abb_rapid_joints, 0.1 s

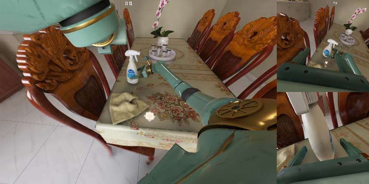R joints 46 43 -9 63 112 -65 -43, 684 -424 80, 75 51 -42, 57 -82 0, 110. L joints 143 -5 -97 96 -138 71 -109, 508 -193 393, 78 -46 -42, -50 -86 0, 85. Torso joints 232. Camera 177 -52 489, 56 -45 -70, -63 -77 0
T_ROB_R: MoveAbsJ [46.1,43.4,-9.4,63.4,111.9,-65.0,-42.7], vmax, fine, tool0;
T_ROB_R: g_MoveTo 109.8;
T_ROB_L: MoveAbsJ [142.8,-4.6,-97.4,95.9,-138.3,71.3,-109.3], vmax, fine, tool0;
T_ROB_L: g_MoveTo 84.5;
Set_torso [231.9];

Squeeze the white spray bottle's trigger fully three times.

T_ROB_R: MoveAbsJ [39.4,49.4,-5.4,70.5,116.7,-66.8,-40.1], vmax, fine, tool0;
